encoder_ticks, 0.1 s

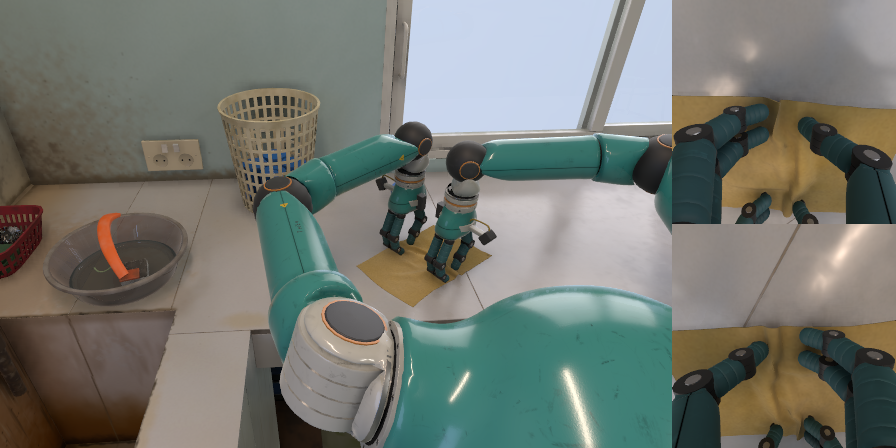R joints 118 43 -81 97 97 -84 -46, 482 -13 878, 0 1 -100, -57 82 0, 26, tips 0 -23 145, 12 22 146, -12 20 146. L joints 107 40 -66 77 -93 95 6, 576 59 878, 0 -1 -100, 59 -81 1, 25, tips 0 21 146, 12 -21 146, -12 -21 146. Torso joints 392. Camera -231 260 1467, 83 -6 -55, -7 -100 0
3385,2538,1126,3155,3150,1092,1530,26,0,-23,145,12,22,146,-12,20,146,3268,2504,1301,2922,985,3134,2112,25,0,21,146,12,-21,146,-12,-21,146,392

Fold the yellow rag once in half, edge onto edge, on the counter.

3383,2536,1122,3152,3148,1091,1529,19,0,-19,145,12,18,146,-12,15,146,3265,2503,1301,2920,985,3132,2112,17,0,16,146,12,-18,147,-12,-17,147,392
